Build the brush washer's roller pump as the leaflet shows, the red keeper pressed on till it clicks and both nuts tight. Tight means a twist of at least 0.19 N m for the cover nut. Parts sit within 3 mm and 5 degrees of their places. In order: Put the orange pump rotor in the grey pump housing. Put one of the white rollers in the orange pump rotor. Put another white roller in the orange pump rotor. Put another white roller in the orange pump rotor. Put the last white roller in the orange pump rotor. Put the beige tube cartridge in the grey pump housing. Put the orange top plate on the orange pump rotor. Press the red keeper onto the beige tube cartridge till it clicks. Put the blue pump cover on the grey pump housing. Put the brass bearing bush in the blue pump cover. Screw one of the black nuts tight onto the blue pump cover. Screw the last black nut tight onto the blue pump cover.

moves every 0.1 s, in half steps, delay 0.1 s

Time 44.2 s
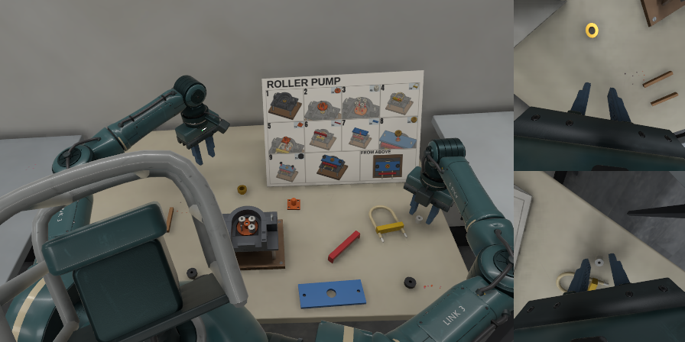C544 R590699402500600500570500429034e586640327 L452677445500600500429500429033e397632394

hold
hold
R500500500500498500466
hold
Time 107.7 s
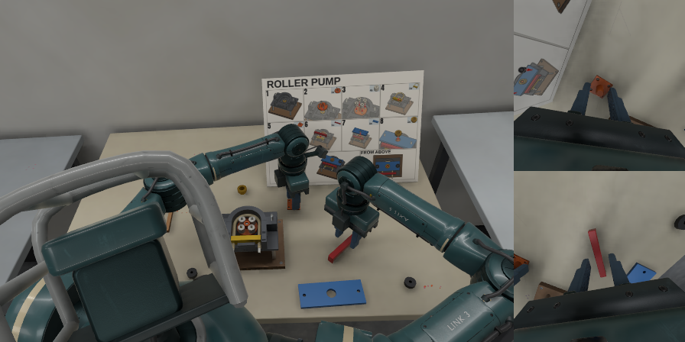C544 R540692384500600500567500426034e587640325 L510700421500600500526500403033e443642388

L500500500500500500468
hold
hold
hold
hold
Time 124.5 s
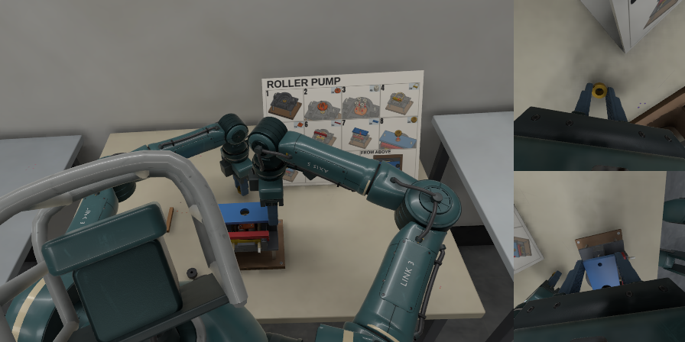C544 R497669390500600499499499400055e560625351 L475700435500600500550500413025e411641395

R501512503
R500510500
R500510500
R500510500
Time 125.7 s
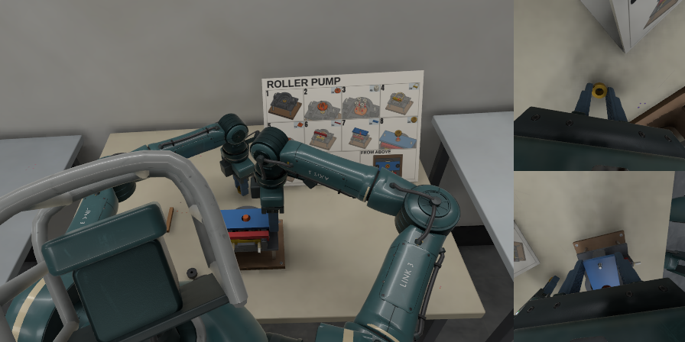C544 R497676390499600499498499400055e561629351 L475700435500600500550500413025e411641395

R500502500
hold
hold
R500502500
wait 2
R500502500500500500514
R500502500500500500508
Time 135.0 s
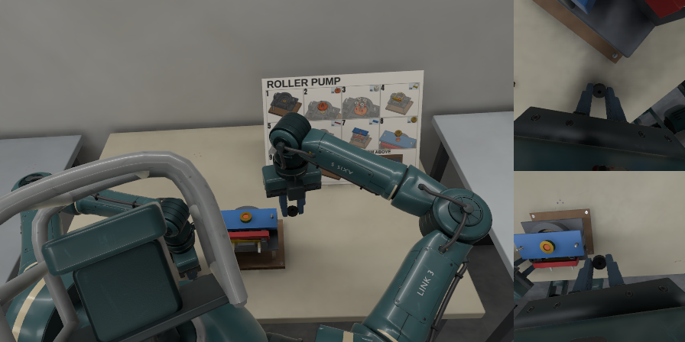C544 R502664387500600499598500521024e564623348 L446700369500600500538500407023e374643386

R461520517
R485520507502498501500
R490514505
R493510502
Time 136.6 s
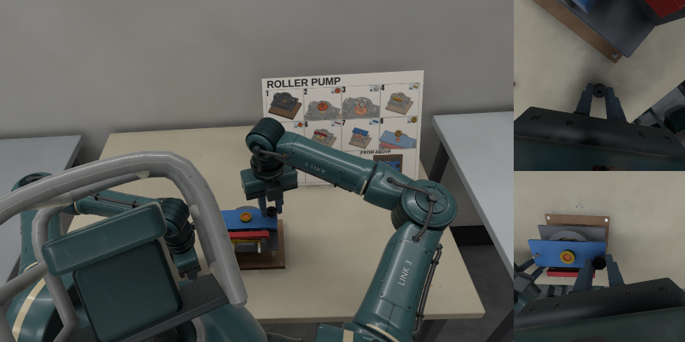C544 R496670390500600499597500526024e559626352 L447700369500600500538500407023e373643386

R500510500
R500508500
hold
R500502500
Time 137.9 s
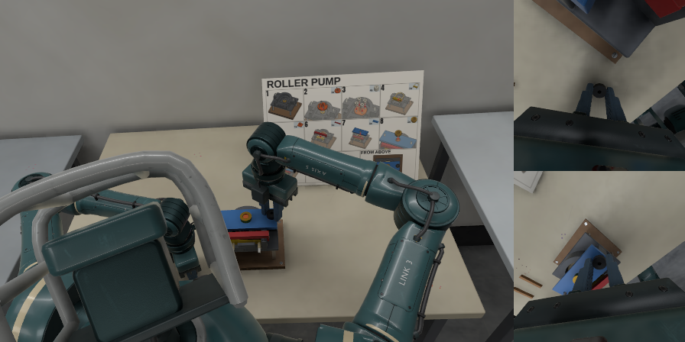C544 R496673390500600499574500433024e560624351 L447700369500600500538500407023e373643386

R498502499500618500500
R498502499500620500500
R498502499500620500500
R498502499500620500500
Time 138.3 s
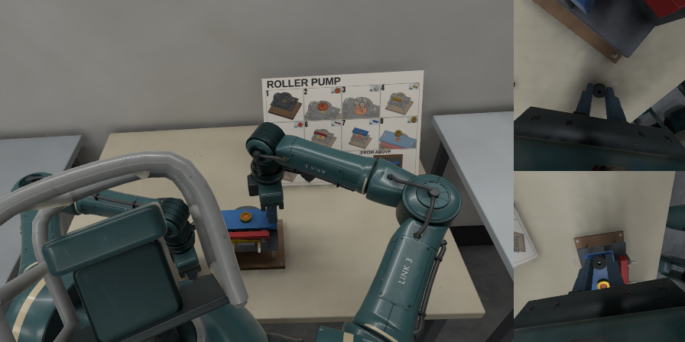C544 R496673390501600499496499400024e559621350 L447700369500600500538500407023e373643386

R497502501500618500500e498478495
R497502501500620500500
R497502501500620500500
R497502501500620500500
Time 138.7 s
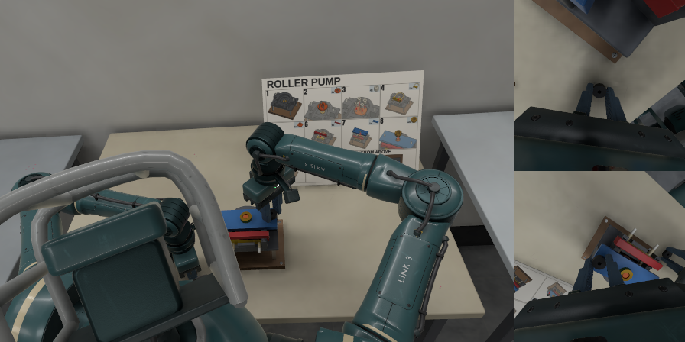C544 R496673390500600499421500439024e559617349 L447700369500600500538500407023e373643386

R497502501500620500500
R497502501501618498500
R497502501501620498500e492474493
R497502501500620500500
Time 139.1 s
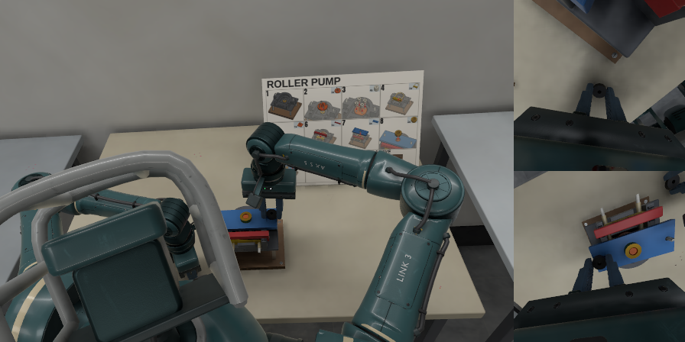C544 R496673390500600499406500533024e558612348 L447700369500600500538500407023e373643386

R499502502500620500500
R499502502501620498500
R499502502501620498500
R499502502500620500500
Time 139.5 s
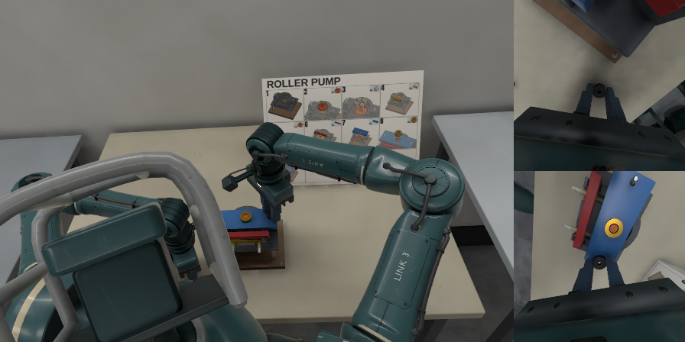C544 R496673390500600500465501594024e556607346 L447700369500600500538500407023e373643386

R499502502500610500500e486472492
R499502502498572499500
R500502500500520500515
R500502500500454500511
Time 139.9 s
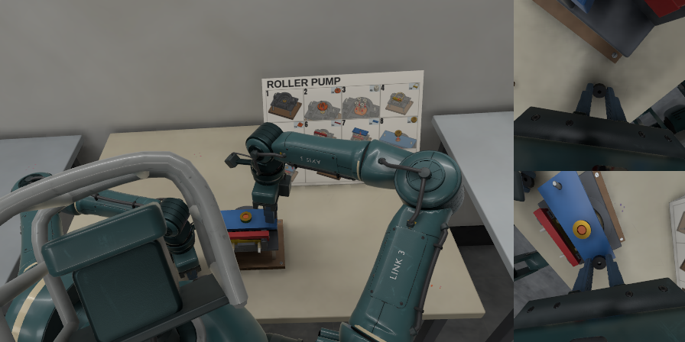C544 R496673390500600499527501596024e555603345 L447700369500600500538500407023e373643386

R499502502500404500500
R499500502500384500500
R500500500500380500500
R501500498500378500500
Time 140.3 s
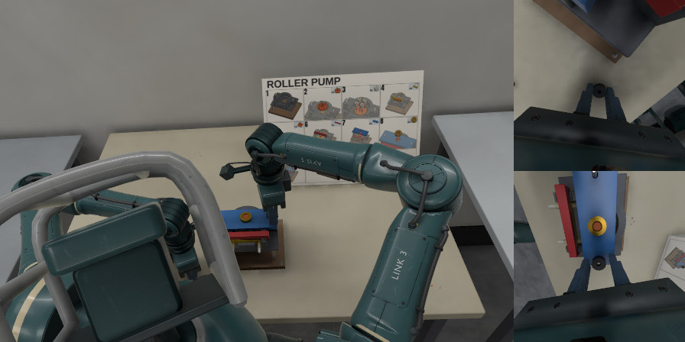C544 R496673390500600500461501592035e557609347 L447700369500600500538500407023e373643386

R501500498500378500500
R500500500500380500500e504518506
R500500500500378500500
R500498500500380500500
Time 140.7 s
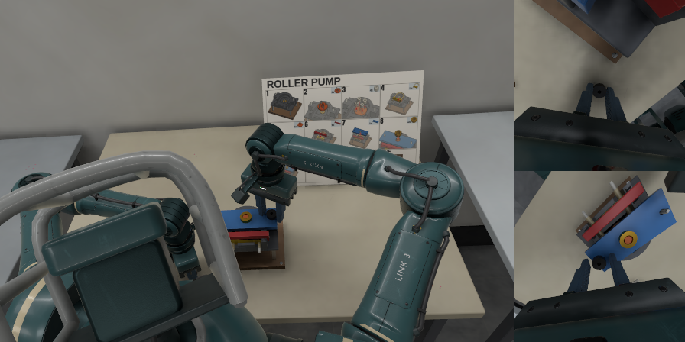C544 R496673390500600499407501537035e558613348 L447700369500600500538500407023e373643386

R500500500500378500500
R500500500500378500500
R500500500500376500500
R500500500500378500500e503514503
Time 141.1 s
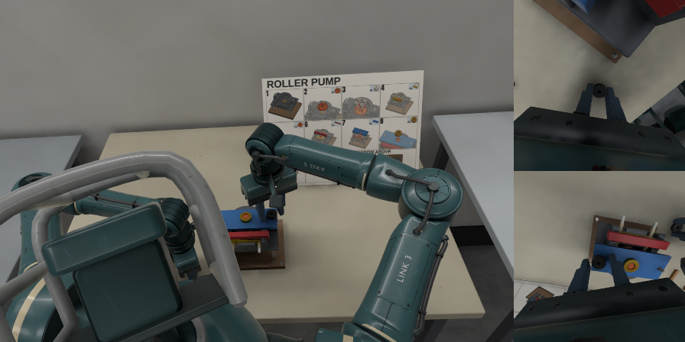C544 R496673390500600500413500452035e559617349 L447700369500600500538500407023e373643386

R500500500500378500500
R500500500500378500500
R502502501498380499500
R500500500498378499500
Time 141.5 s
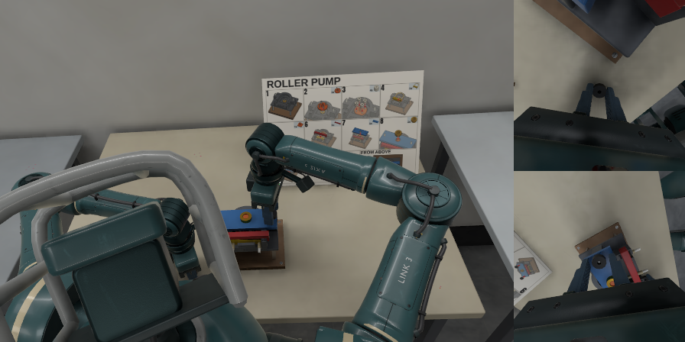C544 R496673390500600500494500400035e560622350 L447700369500600500538500407023e373643386

R500500500500378500500e501512503
R500500500499378502500
R500500500499376502500
R499500502500378500500
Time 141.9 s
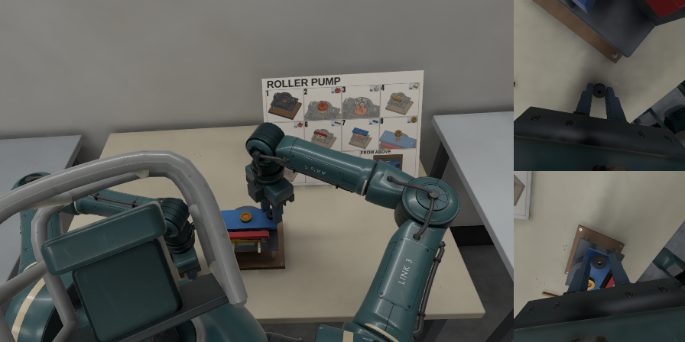C544 R496673390500600499567499425035e560624351 L447700369500600500538500407023e373643386

R500500500500388500500
R500500500500428500500
R500500500500474500500
R500500500
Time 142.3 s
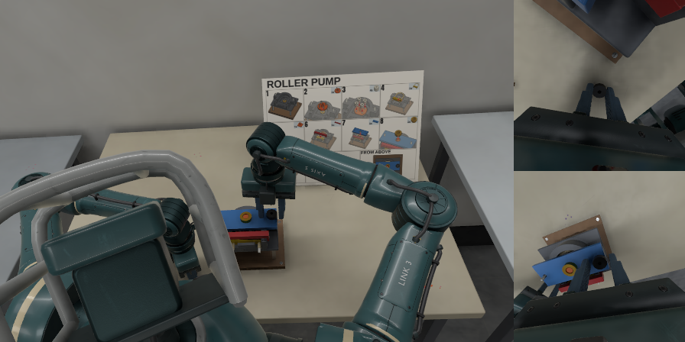C544 R496673390500600499600500491035e560627352 L447700369500600500538500407023e373643386

R500500500500500500500
R500500500500502500482
R500500500500512500500
R500500500500528500500e501488496
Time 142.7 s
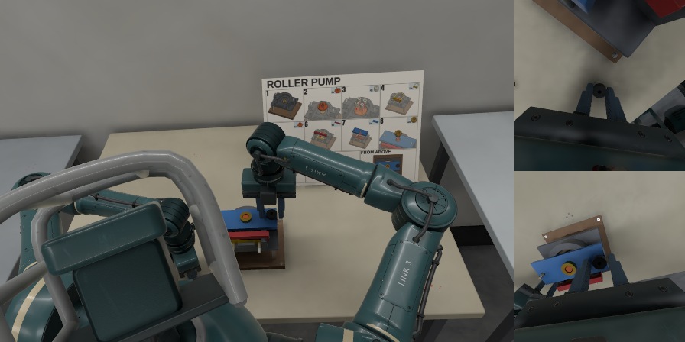C544 R496673390500600499599500490024e560627352 L447700369500600500538500407023e373643386

R500500500500564500500
R500502500500598500500
R500502500500614500493
R498502499500620500500
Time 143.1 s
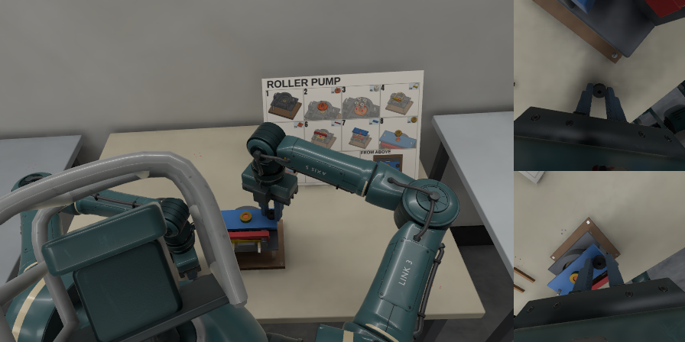C544 R496673390500600499574499433023e560624351 L447700369500600500538500407023e373643386

R498502499500620500500
R498502499500620500500
R498502499500618500500
R497502501500620500500e497482497
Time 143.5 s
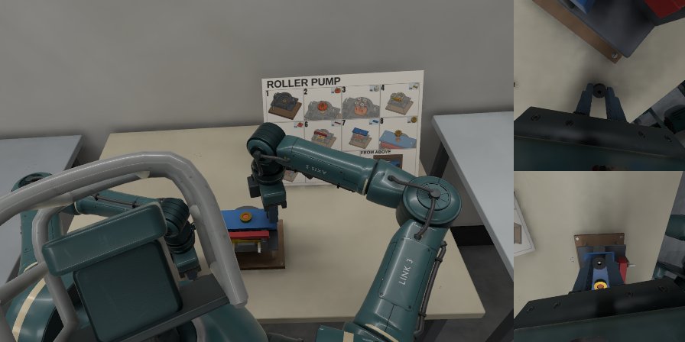C544 R496673390500600499496499400023e560622350 L447700369500600500538500407023e373643386

R497502501500620500500
R497502501500618500500
R497502501500620500500
R497502501500618500500e495480496
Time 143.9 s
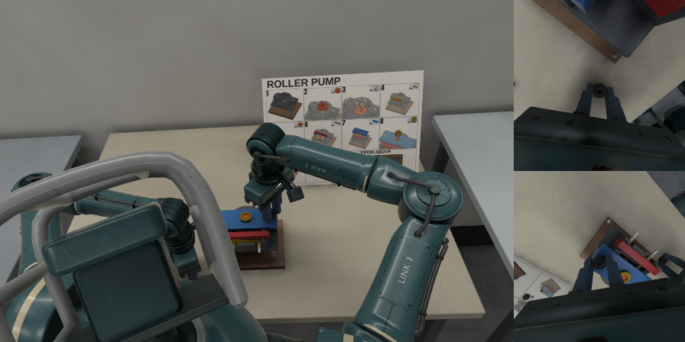C544 R496673390500600499420500440023e559618349 L447700369500600500538500407023e373643386

R497502501500618500500
R499502502500620500500
R499502502500618500500
R499502502500620500500
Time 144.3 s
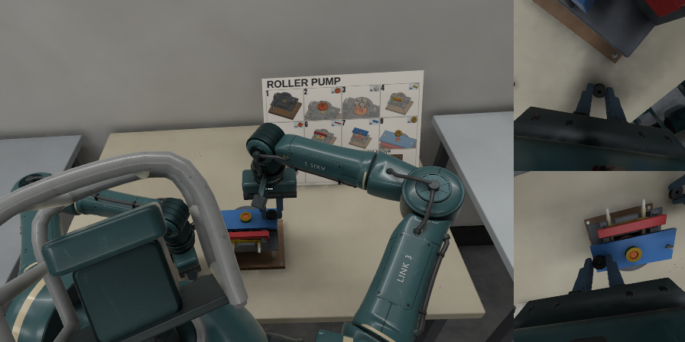C544 R496673390500600499401500511023e559615348 L447700369500600500538500407023e373643386

R499502502500620500500e489472494
R499502502500620500500
R499502502500620500500
R500502500498620499500
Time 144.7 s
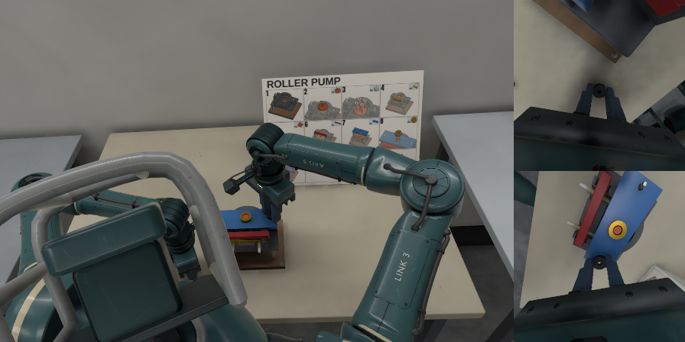C544 R496673390500600500446500584023e557610347 L446700369500600500538500407023e373643386

R500502500498618499500
R500502500498612499500
R500502500498570499500
R500502500500518500515
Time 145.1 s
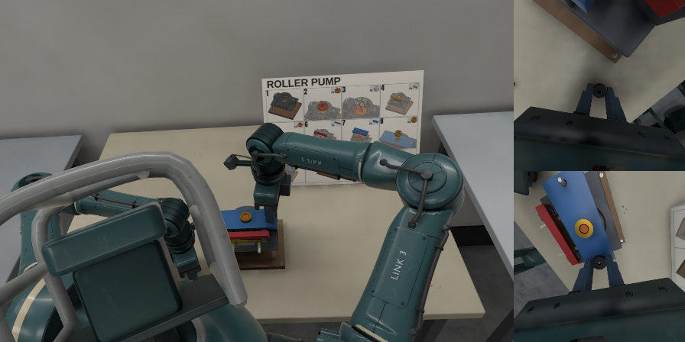C544 R496673390500600500524500597023e555605345 L447700369500600500538500407023e373643386

R500502500500454500511
R500502500500406500500
R500500500500384500500
R500500500500378500500
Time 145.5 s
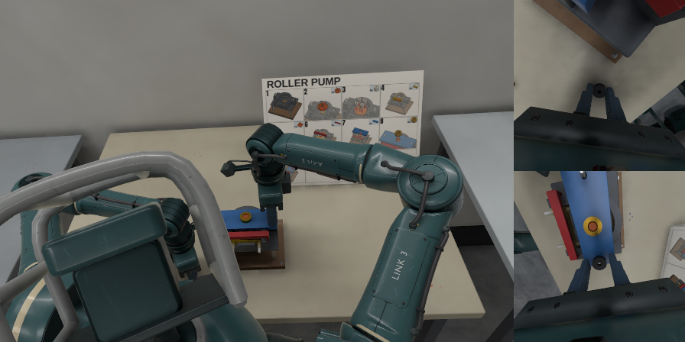C544 R496673390500600500483500599034e556607346 L447700369500600500538500407023e373643386

R500500500500378500500e506520507
R500500500500376500500
R500498500500378500500
R500500500500378500500
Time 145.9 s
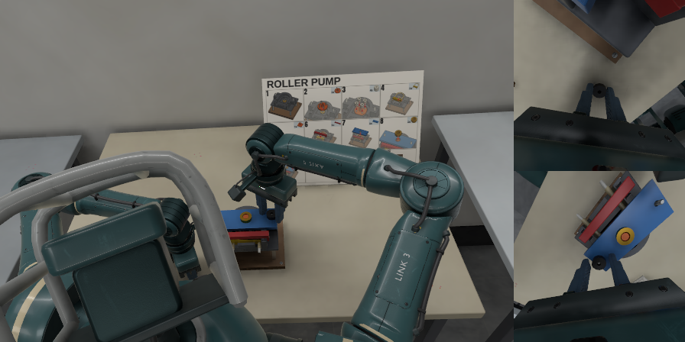C544 R496673390500600499413501549034e558612348 L447700369500600500538500407023e373643386

R499500502500378500500
R500500500500378500500
R502500501500378500500e503514503
R502500501499378502500
